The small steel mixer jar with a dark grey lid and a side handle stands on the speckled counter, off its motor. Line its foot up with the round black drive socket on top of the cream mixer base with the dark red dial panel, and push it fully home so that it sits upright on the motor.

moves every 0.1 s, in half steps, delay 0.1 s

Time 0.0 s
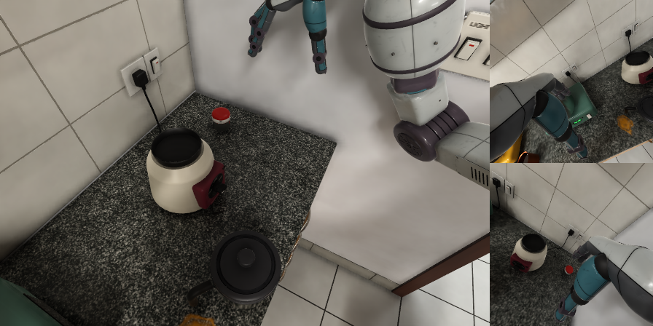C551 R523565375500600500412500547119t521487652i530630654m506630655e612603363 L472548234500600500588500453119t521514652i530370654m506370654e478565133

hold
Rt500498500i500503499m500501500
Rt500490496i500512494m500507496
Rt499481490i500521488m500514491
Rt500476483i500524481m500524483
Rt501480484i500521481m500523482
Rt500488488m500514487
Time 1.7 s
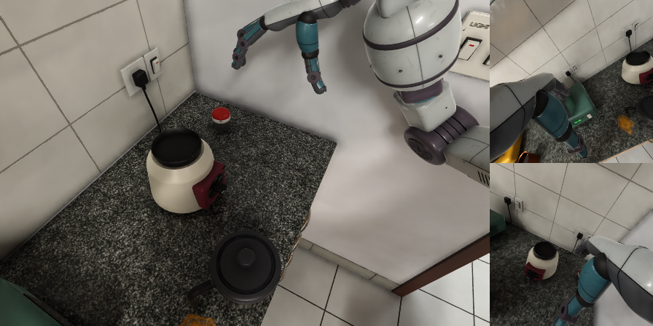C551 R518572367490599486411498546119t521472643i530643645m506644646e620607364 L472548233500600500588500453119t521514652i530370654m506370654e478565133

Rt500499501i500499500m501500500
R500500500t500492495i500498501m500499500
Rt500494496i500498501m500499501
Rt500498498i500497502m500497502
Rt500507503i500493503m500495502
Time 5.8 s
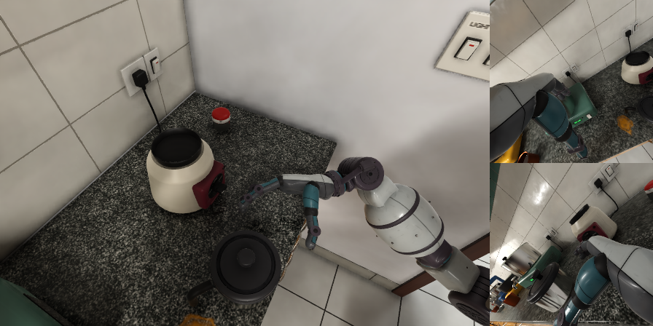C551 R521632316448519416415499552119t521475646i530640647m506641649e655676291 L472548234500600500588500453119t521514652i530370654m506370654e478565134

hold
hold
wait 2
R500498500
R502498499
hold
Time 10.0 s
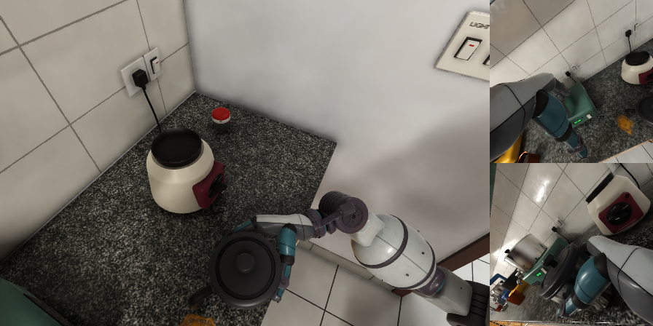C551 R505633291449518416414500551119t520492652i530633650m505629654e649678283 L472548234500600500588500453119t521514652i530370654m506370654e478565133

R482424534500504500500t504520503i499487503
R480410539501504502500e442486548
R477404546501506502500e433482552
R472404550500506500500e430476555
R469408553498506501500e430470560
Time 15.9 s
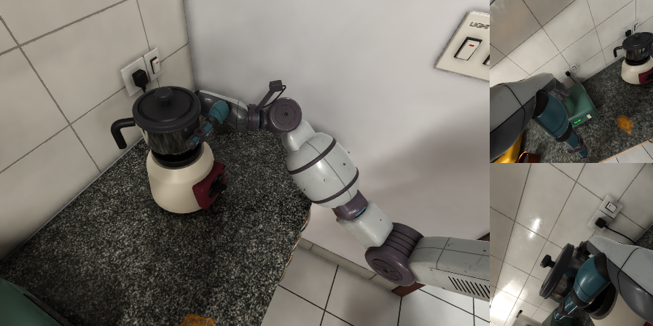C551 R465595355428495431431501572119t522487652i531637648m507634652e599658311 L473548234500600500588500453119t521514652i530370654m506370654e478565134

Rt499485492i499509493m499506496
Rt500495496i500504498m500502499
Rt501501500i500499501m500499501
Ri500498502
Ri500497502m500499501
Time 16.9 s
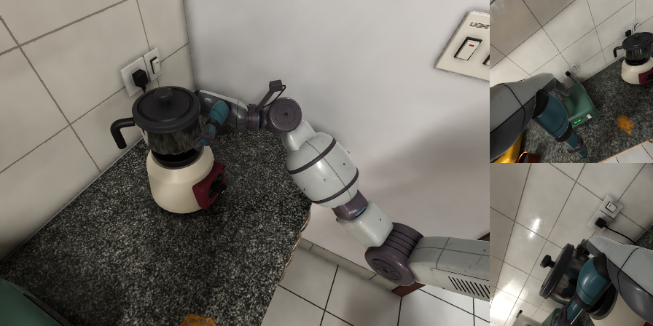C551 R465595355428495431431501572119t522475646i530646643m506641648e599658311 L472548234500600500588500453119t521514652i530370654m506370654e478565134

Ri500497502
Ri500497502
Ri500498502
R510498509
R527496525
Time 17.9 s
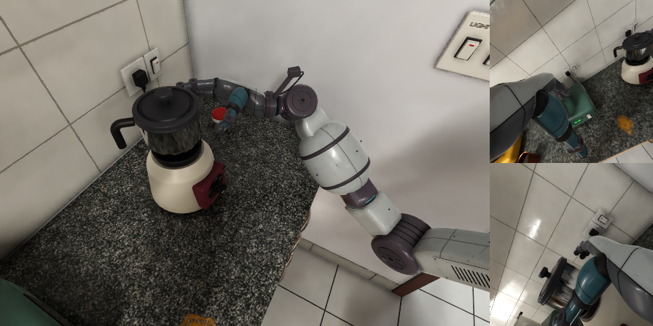C551 R477592367428495431431501572119t522475646i530641647m506641648e606657318 L472548234500600500588500453119t521514652i530370654m506370654e478565133

R543484542e516490521
R530486528
hold
hold
hold
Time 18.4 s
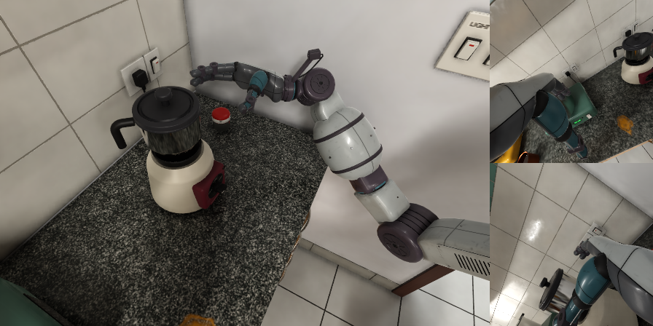C551 R487589377428495431431501572119t522475646i530641647m506641648e610655324 L473548234500600500588500453119t521514652i530370654m506370654e478565134

R500500500
hold
hold
R499502503
hold
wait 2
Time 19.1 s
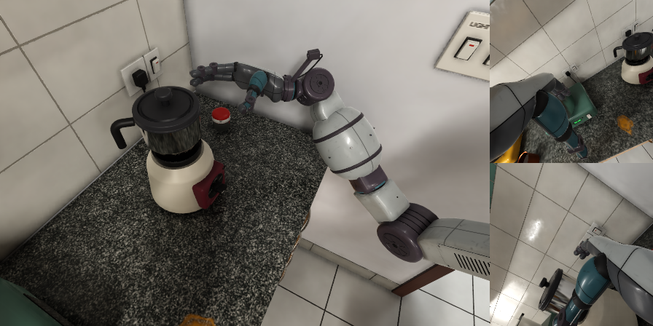C551 R487589377428495431431501572119t522475646i530641647m506641648e610654324 L472548234500600500588500453119t521514652i530370654m506370654e478565134

hold
hold
hold
hold
hold
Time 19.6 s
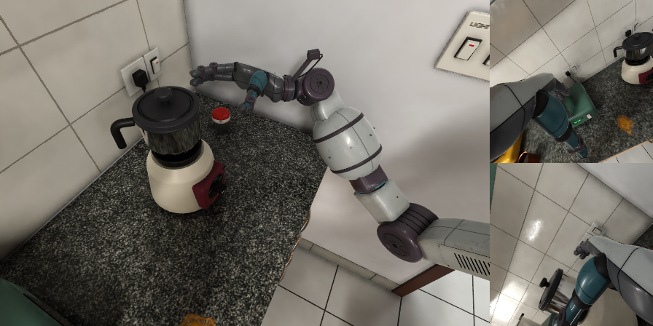C551 R487589377428495431431501572119t522475646i530641647m506641648e610654324 L472548234500600500588500453119t521514652i530370654m506370654e478565133

hold
hold
hold
hold
hold
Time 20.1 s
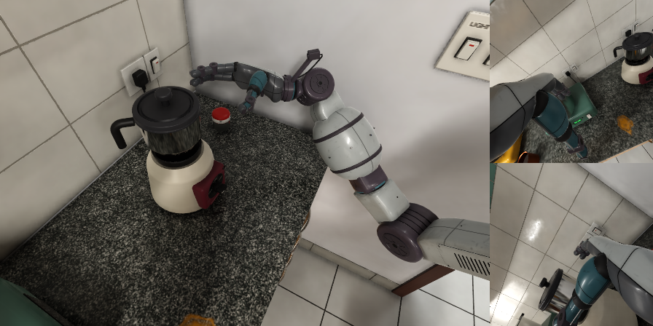C551 R487589377428495431431501572119t522475646i530641647m506641648e610654324 L472548234500600500588500453119t521514652i530370654m506370654e478565133

done
